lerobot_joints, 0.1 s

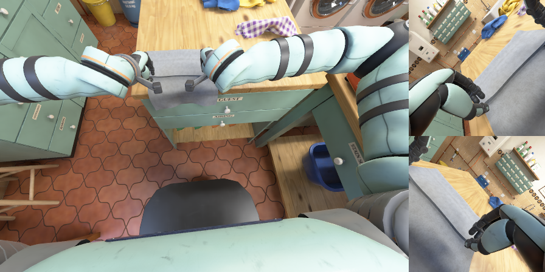R joints 94 51 -76 124 66 -103 125, 540 -53 876, 26 2 -97, 96 9 26, 8, tips 13 29 105, 17 49 105, 3 50 105. L joints 85 64 -70 130 62 -96 116, 541 122 875, 26 -2 -97, -96 8 -26, 8, tips 13 -29 104, 18 -49 105, 3 -50 105. Torso joints 140. Base. Head -6 54. Camera 198 -7 1219, 34 -6 -94, -10 -100 3
{"right_j1.pos": 94.2, "right_j2.pos": 51.0, "right_j3.pos": -76.0, "right_j4.pos": 124.2, "right_j5.pos": 66.1, "right_j6.pos": -103.4, "right_j7.pos": 125.3, "right_grip.pos": 10, "right_thumb_x.pos": 12.9, "right_thumb_y.pos": 29.2, "right_thumb_z.pos": 104.8, "right_index_x.pos": 17.4, "right_index_y.pos": 49.4, "right_index_z.pos": 105.5, "right_middle_x.pos": 3.2, "right_middle_y.pos": 49.7, "right_middle_z.pos": 105.2, "left_j1.pos": 85.4, "left_j2.pos": 63.6, "left_j3.pos": -69.6, "left_j4.pos": 129.9, "left_j5.pos": 61.8, "left_j6.pos": -96.0, "left_j7.pos": 115.8, "left_grip.pos": 10, "left_thumb_x.pos": 12.9, "left_thumb_y.pos": -28.6, "left_thumb_z.pos": 104.3, "left_index_x.pos": 17.7, "left_index_y.pos": -49.3, "left_index_z.pos": 104.9, "left_middle_x.pos": 3.1, "left_middle_y.pos": -49.9, "left_middle_z.pos": 105.1, "t1.pos": 140.0, "forward.pos": 0.0, "left.pos": 0.0, "turn_left.pos": 0.0, "pan.pos": -5.7, "tilt.pos": 54.4}

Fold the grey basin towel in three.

{"right_j1.pos": 91.8, "right_j2.pos": 50.0, "right_j3.pos": -76.7, "right_j4.pos": 121.4, "right_j5.pos": 64.5, "right_j6.pos": -100.4, "right_j7.pos": 122.8, "right_grip.pos": 0, "right_thumb_x.pos": 12.9, "right_thumb_y.pos": 37.2, "right_thumb_z.pos": 101.8, "right_index_x.pos": 17.4, "right_index_y.pos": 44.4, "right_index_z.pos": 103.5, "right_middle_x.pos": 3.2, "right_middle_y.pos": 47.7, "right_middle_z.pos": 104.2, "left_j1.pos": 83.5, "left_j2.pos": 61.7, "left_j3.pos": -70.5, "left_j4.pos": 127.2, "left_j5.pos": 60.8, "left_j6.pos": -94.2, "left_j7.pos": 114.3, "left_grip.pos": 1, "left_thumb_x.pos": 12.9, "left_thumb_y.pos": -36.6, "left_thumb_z.pos": 102.3, "left_index_x.pos": 17.7, "left_index_y.pos": -45.3, "left_index_z.pos": 103.9, "left_middle_x.pos": 3.1, "left_middle_y.pos": -47.9, "left_middle_z.pos": 104.1, "t1.pos": 139.9, "forward.pos": 0.0, "left.pos": 0.0, "turn_left.pos": 0.0, "pan.pos": -5.7, "tilt.pos": 54.3}
